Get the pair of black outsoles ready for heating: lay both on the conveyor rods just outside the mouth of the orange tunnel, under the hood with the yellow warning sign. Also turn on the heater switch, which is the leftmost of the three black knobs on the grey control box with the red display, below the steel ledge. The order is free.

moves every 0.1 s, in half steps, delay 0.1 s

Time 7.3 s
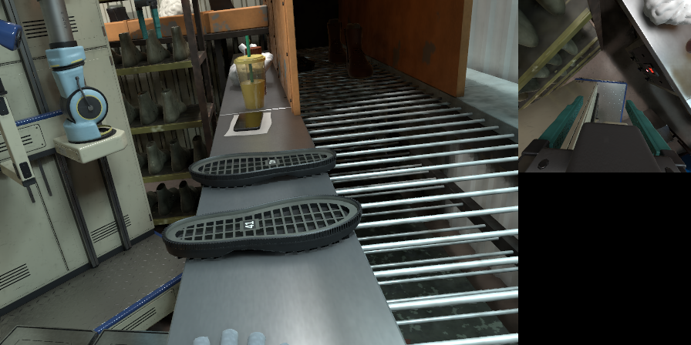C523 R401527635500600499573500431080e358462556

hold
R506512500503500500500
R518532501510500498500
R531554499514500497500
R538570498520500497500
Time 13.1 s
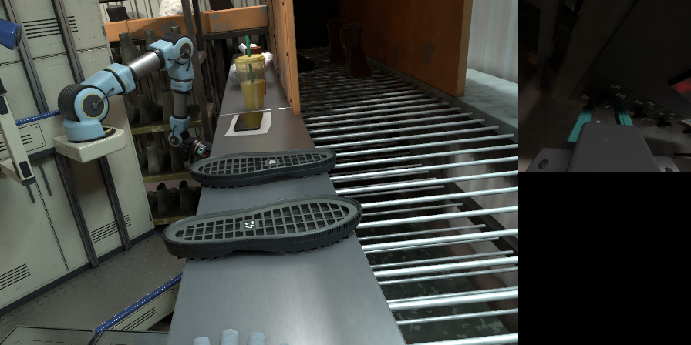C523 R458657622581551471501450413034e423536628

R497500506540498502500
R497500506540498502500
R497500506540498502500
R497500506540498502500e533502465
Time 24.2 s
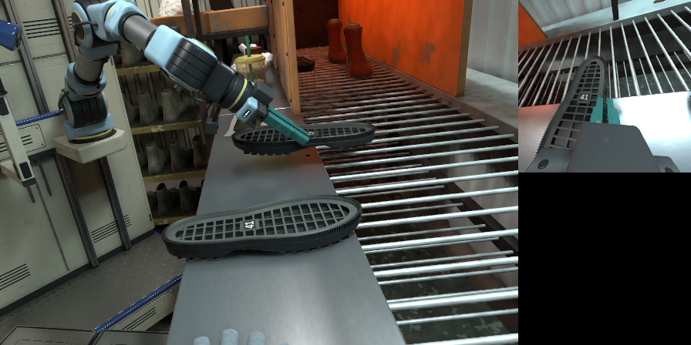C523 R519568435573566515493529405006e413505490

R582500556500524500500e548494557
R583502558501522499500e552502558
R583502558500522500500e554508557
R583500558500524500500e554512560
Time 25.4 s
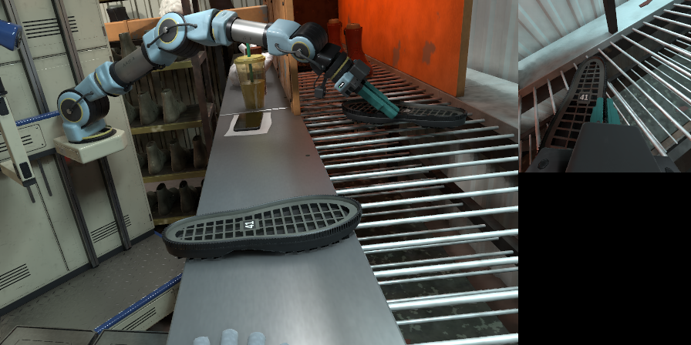C523 R573572471571567477446529421006e449522528

R511534508501502499500
R504522504
R500508500
hold
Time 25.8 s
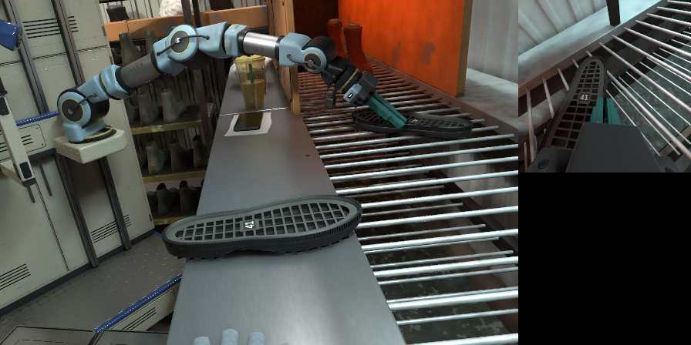C523 R578580475570567475444529423006e452528530

hold
R499496501
hold
hold
hold
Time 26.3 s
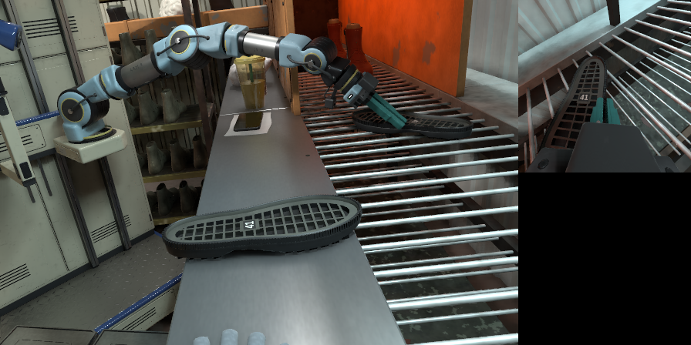C523 R578580475570567475444530423006e452528530

R499498499500500500521
hold
hold
hold
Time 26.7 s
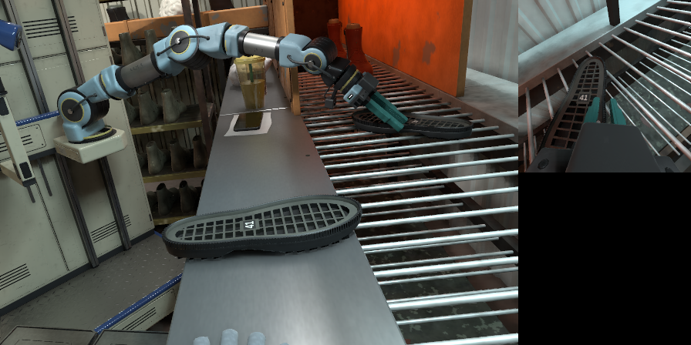C523 R578580475570567475444529423019e452528530

hold
hold
R499490501
R493472504
R483454498499498499500
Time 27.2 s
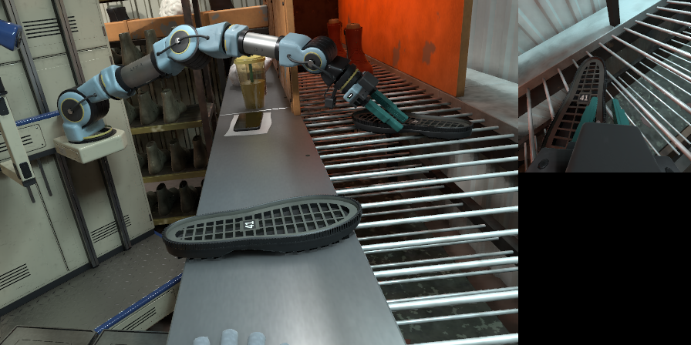C523 R577579475570567475444529423027e452528530

R470448479496494502500
R458454454493488504500
R450470433492484506500
R443482418490482507500
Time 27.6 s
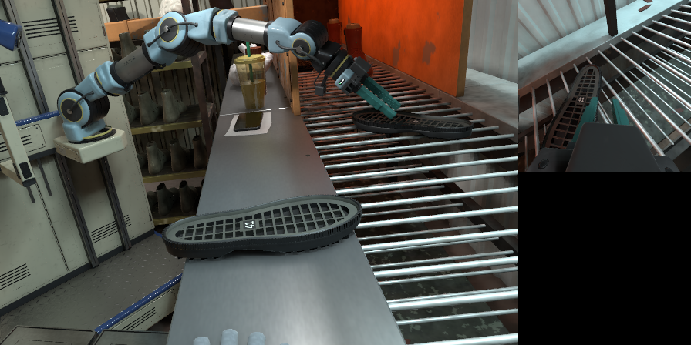C523 R570569468570567476449525418027e448519528

R443492415489480506500
R443492415487478505500
R439494416487480505500
R436492417489480503500
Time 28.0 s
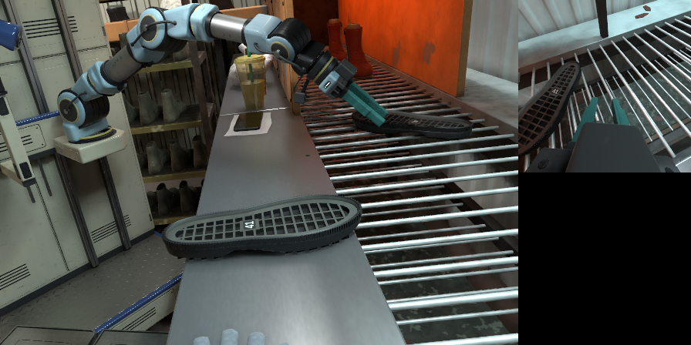C523 R558568450571568481461516409027e440515514

R437492418489480503500
R435496415489480503500
R435498421487480502500
R433496425486480500500e462504450
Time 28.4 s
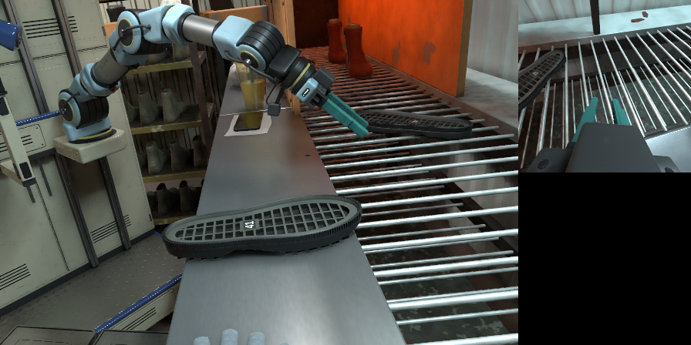C523 R546567434571568485473508404027e431514501

R431494428486480500500e462504453
R428494428486480500500e459504450
R428496428487480499500
R428496431486480497500
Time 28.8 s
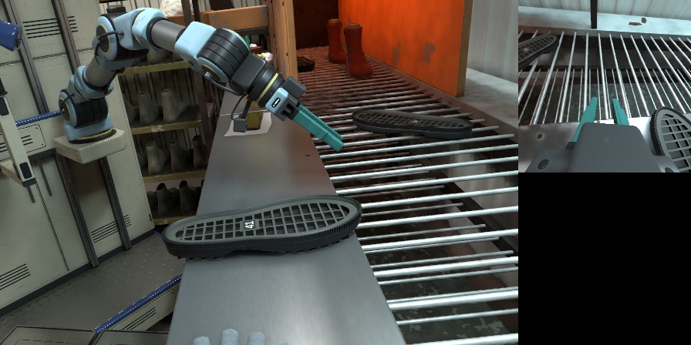C523 R529566416573567489489496401027e422514490

R423496427486482497500
R422496428486482497500
R422500434483482498500
R424498438483482498500
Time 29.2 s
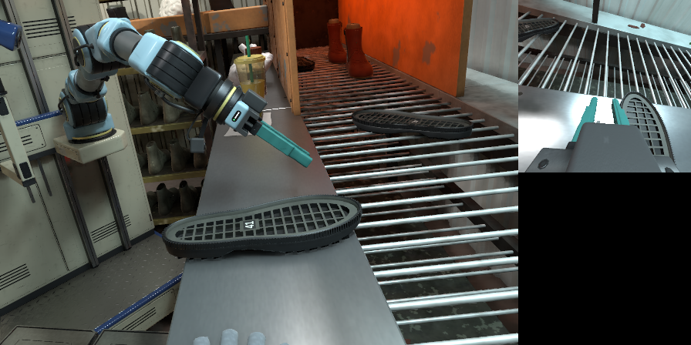C523 R512566401576565493503485401027e413518479

R428500445484484496500
R435500452487486496500
R448498464490488496500
R463502475491492497500
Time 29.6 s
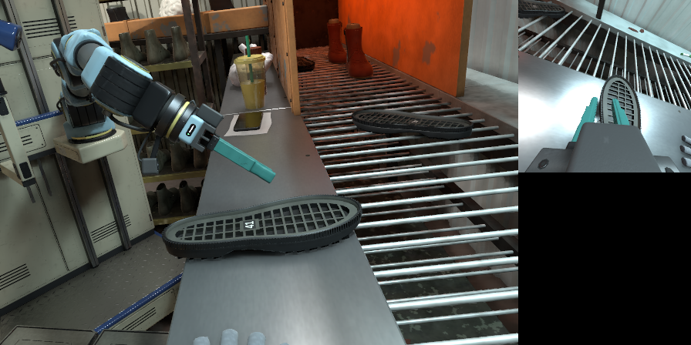C523 R499566390578563494513475404027e403522471

R477500484496496499500
R489498492499498499500
R494498497
R497498500
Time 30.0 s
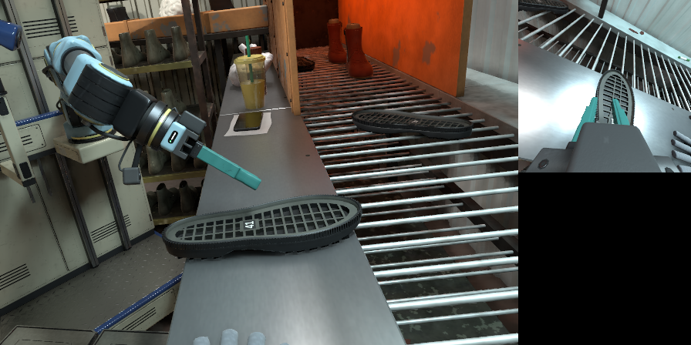C523 R493567386579561495517471406027e400525468

hold
hold
R501514501
R503532500499498501500
R503538500
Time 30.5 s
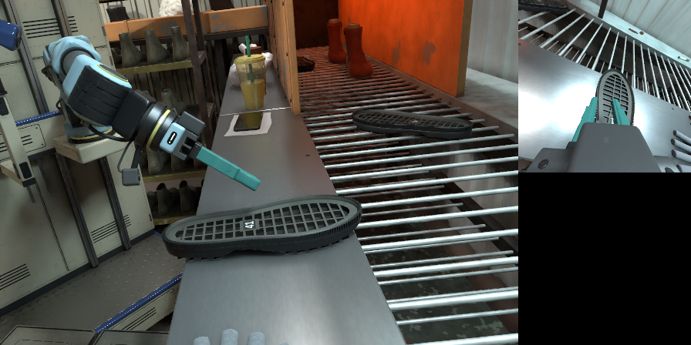C523 R493567386579561495517471406027e400525468

R501532501
R500524500
R499518499
R499510501
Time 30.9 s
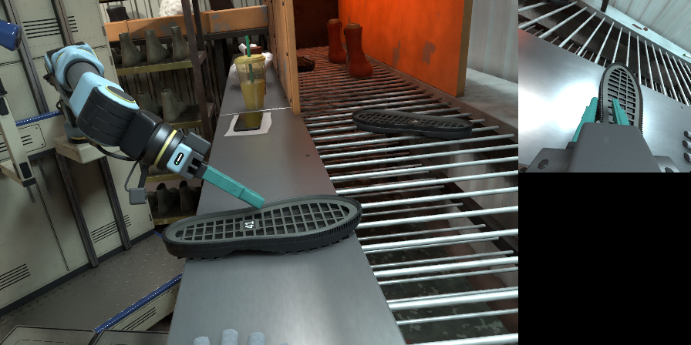C523 R494575386579562495518470406027e400527467

R499502501
hold
R500498500500500500474
hold
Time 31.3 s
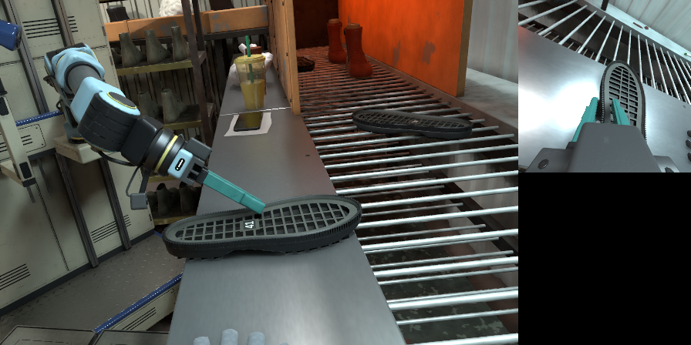C523 R494577386579562495518470406027e400528467

hold
hold
hold
hold
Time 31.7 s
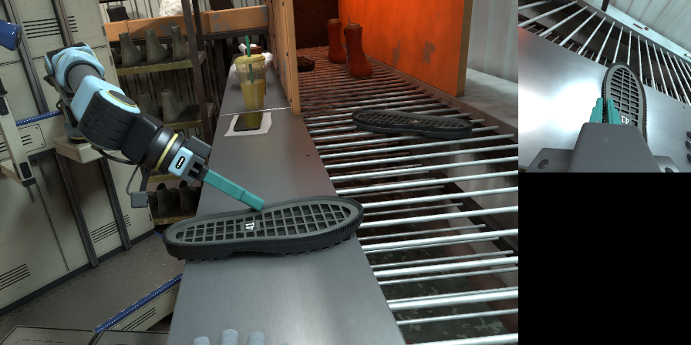C523 R494576387579561496518471406007e400527467

hold
hold
R500488500
R503472503
R516454512499502501500
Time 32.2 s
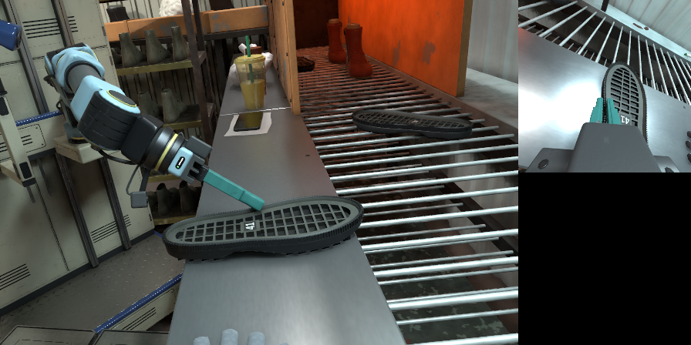C523 R494576386579562496518471406007e400528467

R529450525497506500500
R548464546499510499500
R561484561499514499500e527432553
R571496568499518499500e535438559
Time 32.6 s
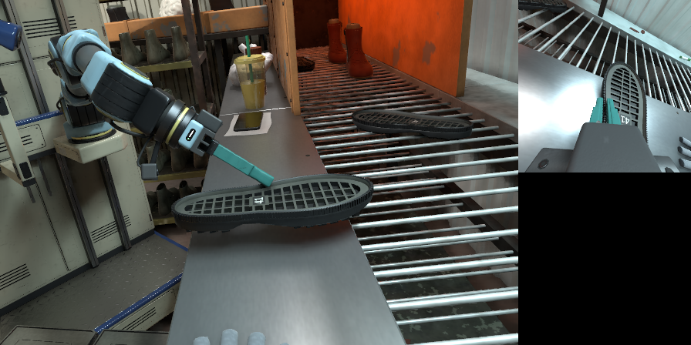C523 R500568392578562492514471405007e403519472

R568498565499518499500e535450556
R567500566500516500500e536462552
R568502568500516500500
R572498569499518499500
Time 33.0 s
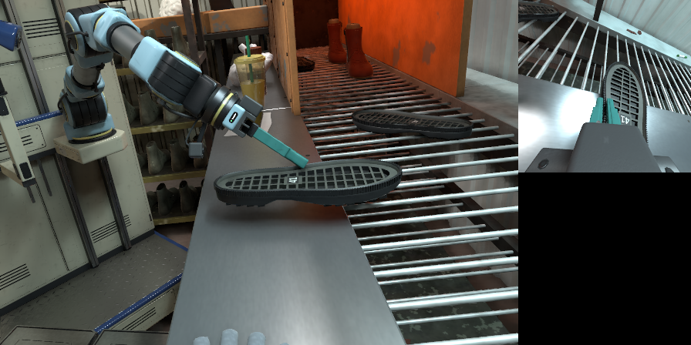C523 R513568404577562483503471404007e410508484

R571498568497518500500
R569496566499516501500
R571500568500516500500
R572500566499518499500
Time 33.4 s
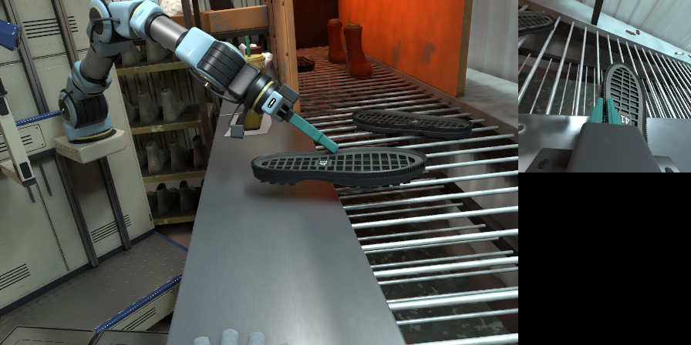C523 R531569420573562472489470405007e421505497

R574502568499518499500
R572500566499516499500
R572500569500516500500
R569500566500518500500
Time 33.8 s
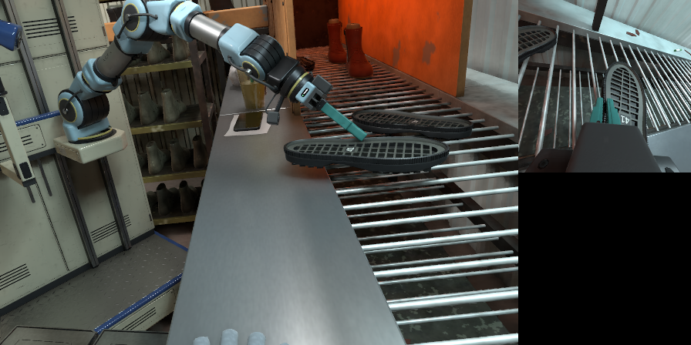C523 R547570434569562463476471407007e435508513

R567500566497518500500
R568500568499518499500
R568502568499518499500
R564510561499516499500
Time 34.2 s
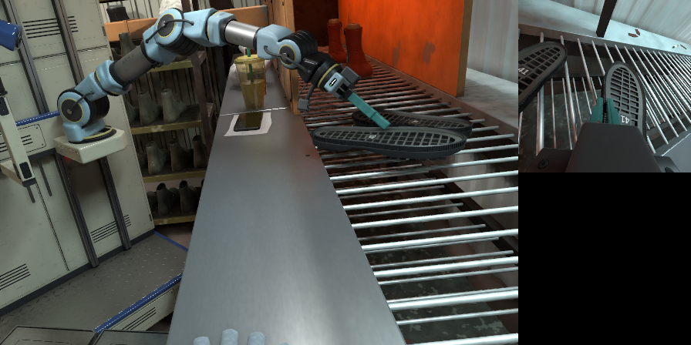C523 R560570447564562455466470411007e448520529

R555520555499512499500
R535534536499508499500
R517540519
R507532507
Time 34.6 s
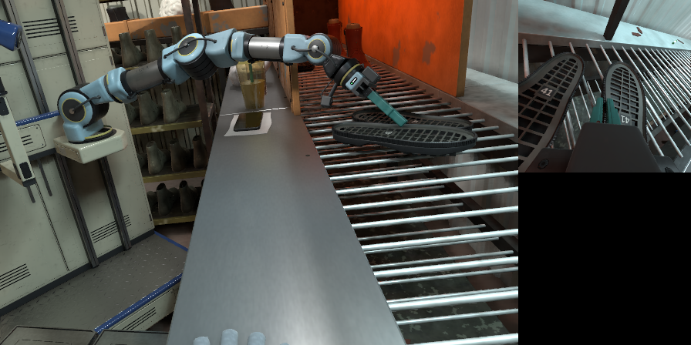C523 R574576460558562448456470415007e456537534

R502520504
R500508503
hold
hold
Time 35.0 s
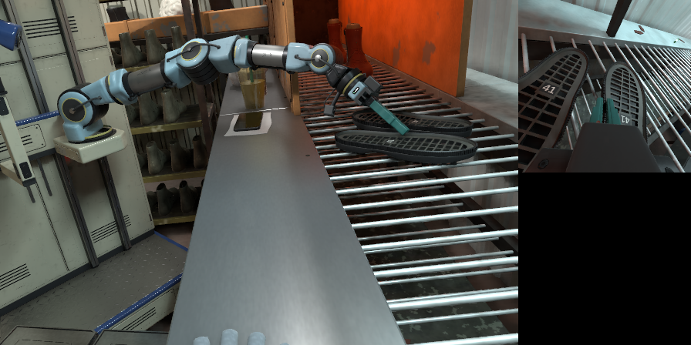C523 R575580461559561447455470416007e456539535

R500498500500500500500
hold
hold
hold
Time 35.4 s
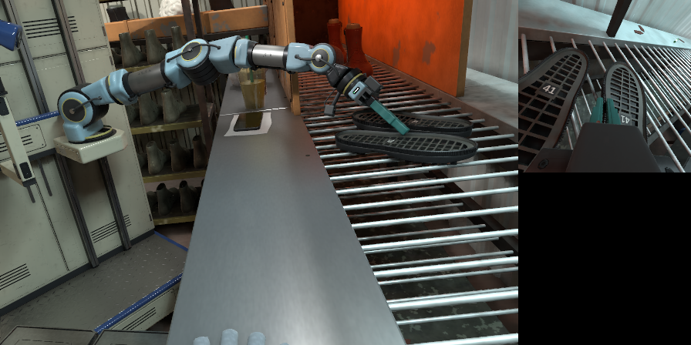C523 R575580461559561447455470416007e456539535

R499496501
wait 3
R499496499500500500520
R499498499
hold
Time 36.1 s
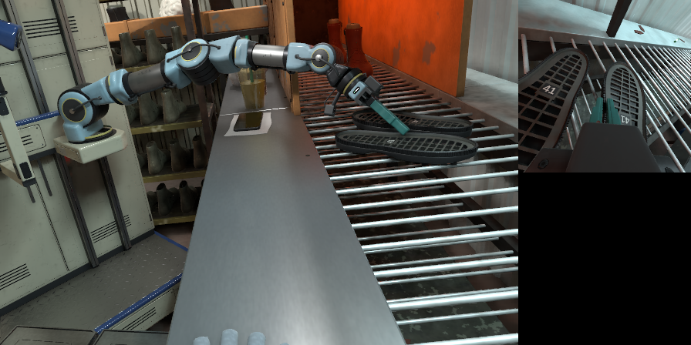C523 R575580461559561447455470416012e456539535

hold
R499498501
R493486504
R487470510
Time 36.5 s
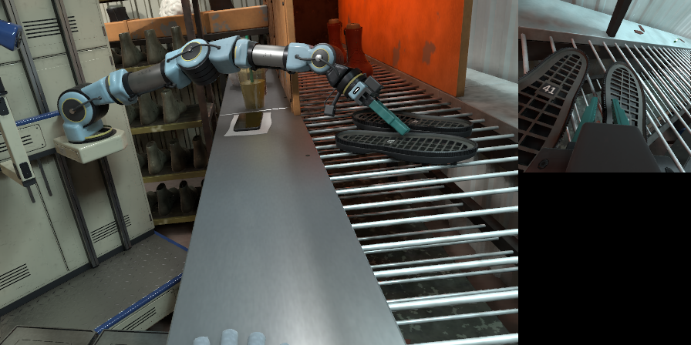C523 R575580461559561447455470416027e457539535

R471452511
R446442507501498501540
R422446503501494501540
R404462499500494500540
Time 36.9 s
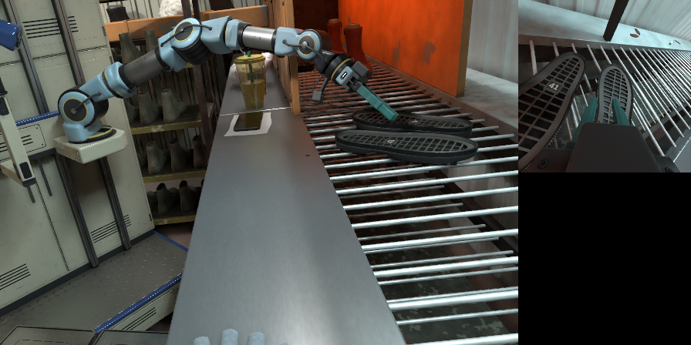C523 R567570463559562448456471415032e453526542

R395468497500494500540
R394470495500494503535
R394470492500494503500
R391474495501492501500
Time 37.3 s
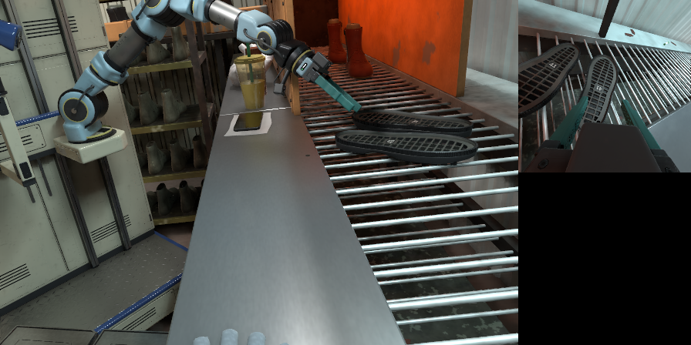C523 R545563463562561451461470413068e438500545

R394476498501492501500
R404476499501494501500
R418478499501496501500
R435482496500496500500
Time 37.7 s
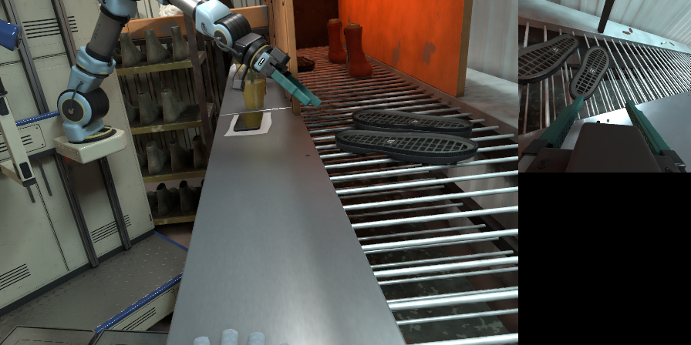C523 R523558462564561454465470411080e418481539

R455490495500496500500
R473494496
R487496499
hold
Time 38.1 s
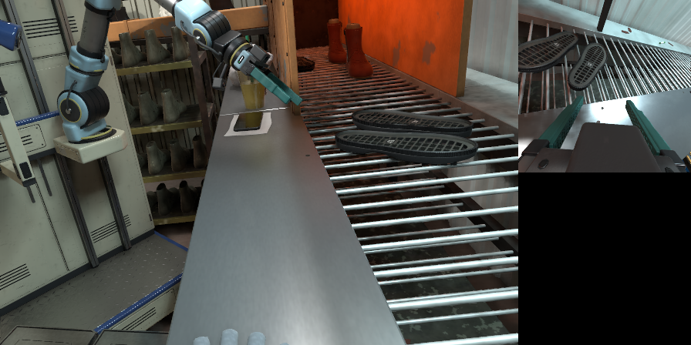C523 R515556462565561456467470410080e407476536

hold
hold
R499498501
hold
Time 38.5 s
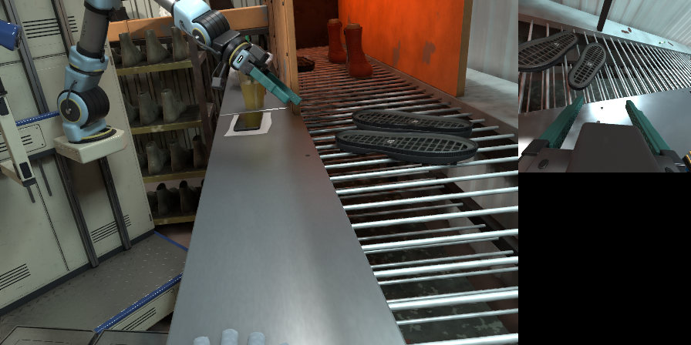C523 R514556462565561456467470410080e407475536

hold
hold
hold
hold
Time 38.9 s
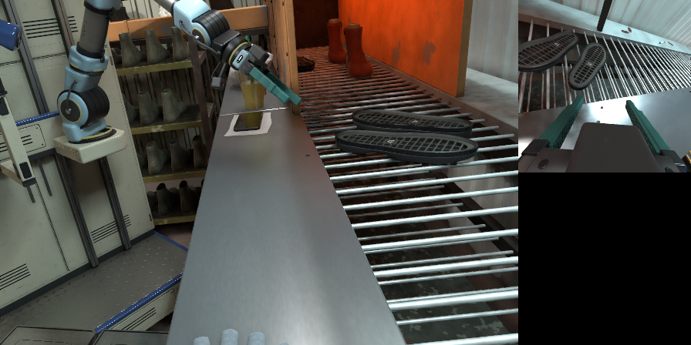C523 R514556462565561456467470410080e407475536

hold
hold
hold
hold
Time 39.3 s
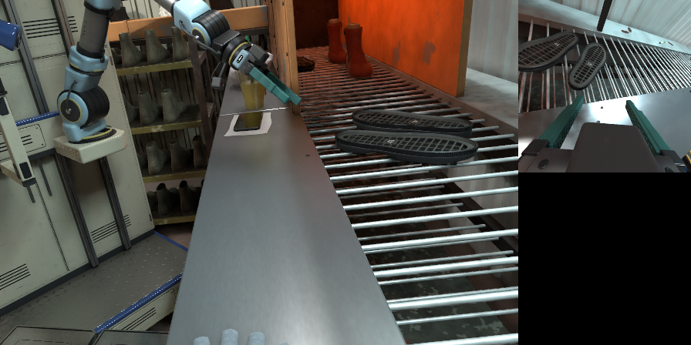C523 R514556462565561456467470410080e407475536

done
